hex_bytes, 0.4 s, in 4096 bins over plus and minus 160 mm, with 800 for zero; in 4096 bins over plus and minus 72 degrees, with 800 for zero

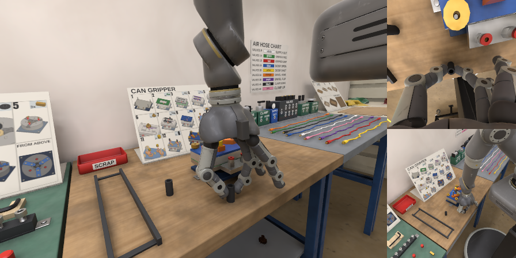R 68 205 339, 5 100 1, 95 -5 31, 11, tips 0 -19 175, 30 100 174, 0 15 177, -30 100 174. Base. Camera 241, -1 22 98, 100 6 0

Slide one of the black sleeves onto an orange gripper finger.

83180F6CD8008017F3FFF8008008008007D68178008008008007E180B800800800
